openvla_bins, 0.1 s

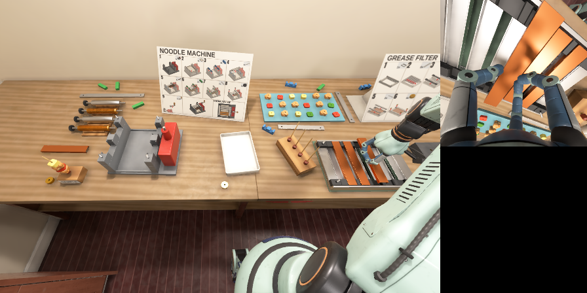R 594 45 721, 3 54 84, -100 2 3, 22, tips 0 -28 146, 5 14 140, -5 14 140. Base. Head 0 57. Camera 696, 0 -54 -84

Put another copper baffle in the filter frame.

128 128 128 128 128 128 13 128 128 128 128 128 128 128 128 128 128 128 128 128 128
